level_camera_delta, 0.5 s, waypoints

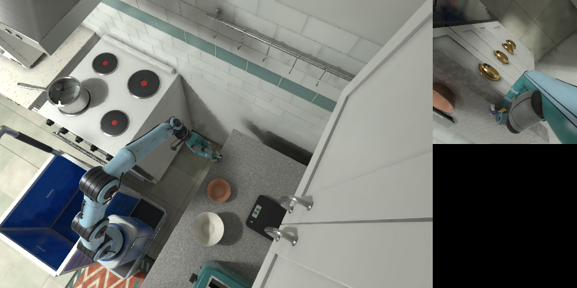R -12 1261 350, 90 0 -43, 0 100 0, 6, tips 18 39 148, 19 73 149, 8 52 88, -12 48 78, -26 47 71. Camera 2174, 0 95 31, 100 0 0

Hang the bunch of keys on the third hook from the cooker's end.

R500500500500499500494t500505500i500494500m500500500r500500500l501499500
